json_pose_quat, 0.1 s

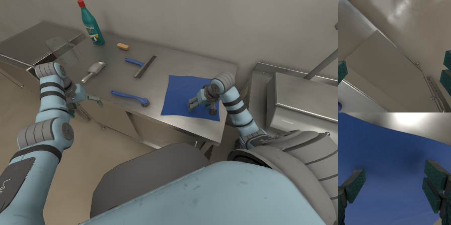R 378 -307 35, 28 2 -96, 24 97 9, 80. L 552 212 46, 0 0 -100, 0 100 0, 120. Camera 84 -26 571, 50 -20 -85, -37 -93 0
{"right": {"position": [0.378, -0.307, 0.035], "rotation": [0.141, 0.125, 0.982, 0.029], "gripper": 0.080}, "left": {"position": [0.552, 0.212, 0.046], "rotation": [0.000, 0.000, -1.000, 0.000], "gripper": 0.120}}

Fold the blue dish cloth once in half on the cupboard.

{"right": {"position": [0.407, -0.290, 0.054], "rotation": [0.158, 0.156, 0.972, 0.070]}}
